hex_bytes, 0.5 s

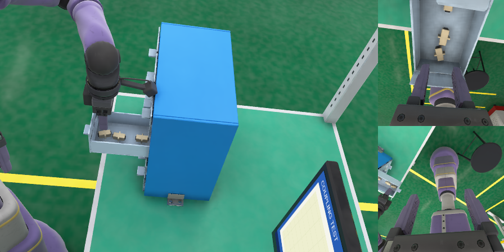R -192 419 230, 0 100 0, -71 0 -70, 68. L -90 693 563, 0 100 0, -1 0 -100, 34. Camera 939, 11 77 62, 99 -14 0

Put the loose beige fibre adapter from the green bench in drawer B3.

7F08017FC80080080000073543F5E38057F58011D2
